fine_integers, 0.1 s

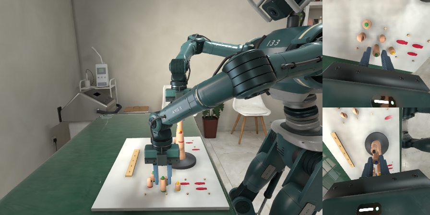R 445 -9 209, 0 1 -100, -100 -1 0, 17. L 512 204 55, 0 0 -100, -100 -3 0, 30. Base. Camera 478 810 452, 5 -97 -24, -100 -4 -4
44454,-895,20851,-22244,22088,64,1738,51178,20401,5534,-22563,21814,-46,3022,0,0,0

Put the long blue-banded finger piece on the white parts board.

44457,-894,21201,-22265,22091,82,964,51180,20402,6184,-22563,21821,-50,3022,-19,-10,0
